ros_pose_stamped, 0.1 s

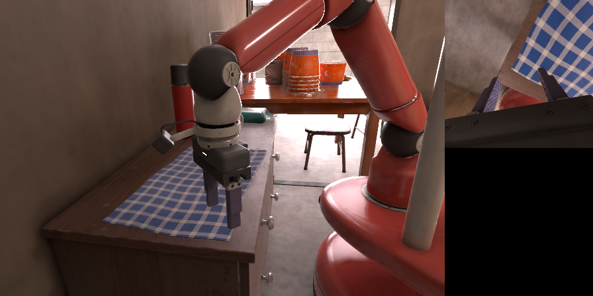R 90 537 517, 0 0 -100, 100 -7 0, 66. Camera -253 737 775, 80 -48 -35, -53 -85 -5
pose: {position: {x: 0.0901, y: 0.5371, z: 0.5170}, orientation: {x: -0.730, y: -0.684, z: 0.001, w: 0.001}}
gripper: {position: 0.0656}

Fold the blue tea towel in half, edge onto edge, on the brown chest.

pose: {position: {x: 0.0882, y: 0.5367, z: 0.5113}, orientation: {x: -0.730, y: -0.683, z: 0.001, w: 0.001}}
gripper: {position: 0.0256}
